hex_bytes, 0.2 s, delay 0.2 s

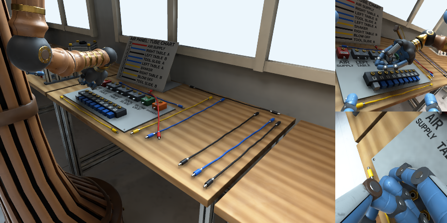R -435 410 1195, -60 60 53, 45 80 -40, 0, tips 0 33 118, 9 0 178, 0 -3 160, -9 0 178. L -665 261 1172, 98 -2 19, 5 -95 -32, 195, tips 0 110 179, 110 0 179, 0 -110 179, -110 0 179. Camera 505, 0 44 90, 100 0 0

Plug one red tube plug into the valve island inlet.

81B82B6AC72A822826FFF800800800800800800800800800800800800800800800800800800000800800800800800800800800800800800800
